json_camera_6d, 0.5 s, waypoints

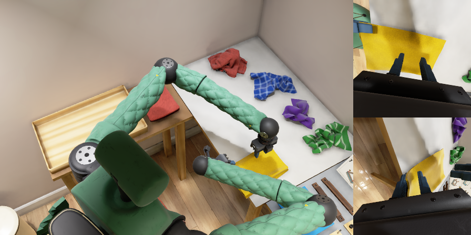R 254 227 1773, 68 9 73, 57 -69 -45, 28. L 391 165 1735, 4 58 82, 89 -40 24, 40. Base. Camera 1620, -4 -57 -82
{"right": {"position": [0.254, 0.227, 1.773], "rotation": [-0.459, -0.721, 0.519, 0.571, -0.687, -0.449], "gripper": 0.028}, "left": {"position": [0.391, 0.165, 1.735], "rotation": [-0.461, -0.716, 0.524, 0.887, -0.396, 0.239], "gripper": 0.040}, "base": [0.000, 0.000, 0.000]}

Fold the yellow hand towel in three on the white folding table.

{"right": {"position": [0.244, 0.238, 1.781], "rotation": [-0.459, -0.721, 0.519, 0.572, -0.687, -0.448], "gripper": 0.000}, "left": {"position": [0.391, 0.165, 1.735], "rotation": [-0.461, -0.716, 0.524, 0.887, -0.396, 0.239], "gripper": 0.040}, "base": [0.000, 0.000, 0.000]}
